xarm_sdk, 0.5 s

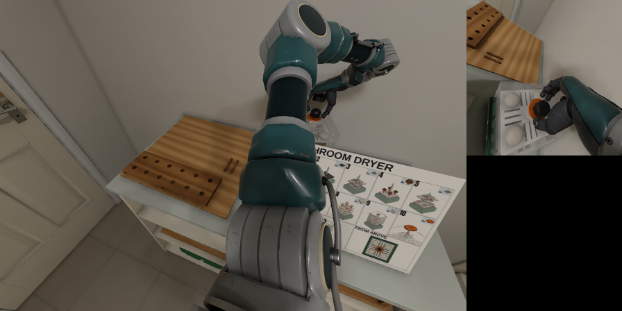R 19 -733 257, 0 0 -100, 95 -32 0, 45, tips 15 17 124, 24 77 125, 6 77 125, -10 40 66, -21 39 59. Base. Head -68 45. Camera 80 -83 614, 27 -65 -71, -93 -37 0
arm.set_servo_cartesian([18.9, -732.6, 256.8, -179.9, 0.0, 71.3])
arm.set_gripper_position(396)
arm.move_thumb(15.3, 17.1, 124.2)
arm.move_index(23.7, 76.8, 125.5)
arm.move_middle(6.1, 76.8, 125.0)
arm.move_ring(-9.9, 40.0, 65.9)
arm.move_little(-21.4, 39.4, 59.4)
base.move(0.0, 0.0, 0.0)
head.move(-68.0, 45.0)

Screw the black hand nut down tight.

arm.set_servo_cartesian([18.1, -733.4, 256.8, -179.9, 0.0, 71.2])
arm.set_gripper_position(274)
arm.move_thumb(15.3, 26.1, 124.2)
arm.move_index(23.7, 67.8, 125.5)
arm.move_middle(6.1, 68.8, 125.0)
arm.move_little(-21.5, 39.6, 58.9)
